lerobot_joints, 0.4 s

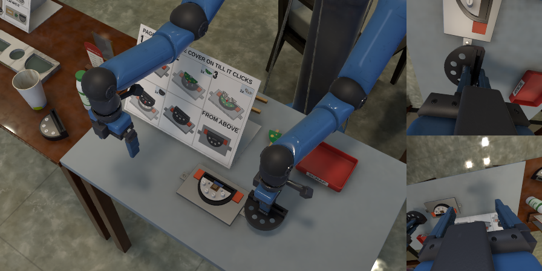R joints 2 59 48 0 -107 -2, 723 -233 1041, 0 0 -100, 0 -100 0, 94. L joints -8 26 79 0 -105 -82, 584 142 877, 0 0 -100, -100 1 0, 20. Torso joints 698. Camera 1107 329 1995, -45 -34 -83, -57 82 -3
{"right_j1.pos": 1.6, "right_j2.pos": 58.7, "right_j3.pos": 48.4, "right_j4.pos": 0.0, "right_j5.pos": -107.2, "right_j6.pos": -1.6, "right_grip.pos": 100, "left_j1.pos": -8.2, "left_j2.pos": 26.4, "left_j3.pos": 78.7, "left_j4.pos": 0.2, "left_j5.pos": -105.2, "left_j6.pos": -82.2, "left_grip.pos": 21, "t1.pos": 698.4}

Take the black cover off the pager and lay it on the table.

{"right_j1.pos": 1.6, "right_j2.pos": 58.7, "right_j3.pos": 48.5, "right_j4.pos": 0.0, "right_j5.pos": -107.2, "right_j6.pos": -1.6, "right_grip.pos": 100, "left_j1.pos": -5.2, "left_j2.pos": 25.1, "left_j3.pos": 75.1, "left_j4.pos": -0.1, "left_j5.pos": -100.4, "left_j6.pos": -85.2, "left_grip.pos": 0, "t1.pos": 698.5}
